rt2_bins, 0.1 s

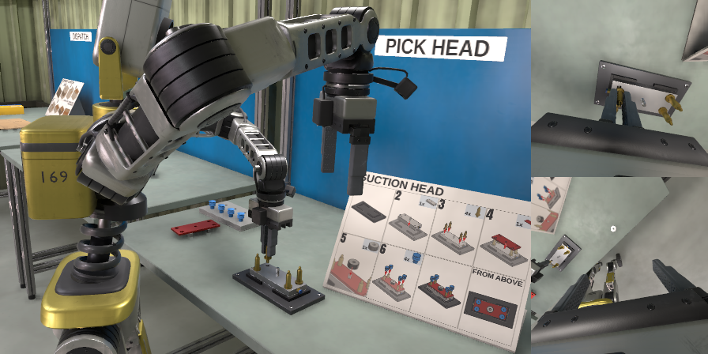R 381 -280 376, 0 0 -100, 0 -100 0, 110. L 359 113 77, -1 0 -100, 50 -87 0, 10. Base. Camera 133 -929 563, 19 94 -27, 98 -19 3

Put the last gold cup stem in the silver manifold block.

0 128 128 128 128 128 128 0 128 128 127 128 128 128 254 128 128 128
